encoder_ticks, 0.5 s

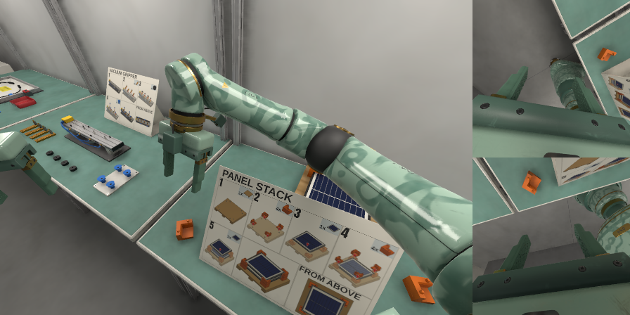R joints 78 10 -61 84 -138 131 73, 434 19 293, -22 26 -94, -75 -66 0, 76. L joints 114 57 -105 101 138 -111 78, 457 316 315, 0 0 -100, -1 -100 0, 77. Torso joints 431. Base. Camera 119 -21 615, 72 -20 -66, -26 -96 0
2939,2158,1354,2998,474,3538,2876,76,3349,2698,856,3195,3613,789,2932,77,431,0,0,2048

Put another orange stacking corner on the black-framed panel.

2938,2159,1354,2999,474,3538,2877,76,3350,2698,855,3195,3613,789,2933,76,431,-1,-3,2076
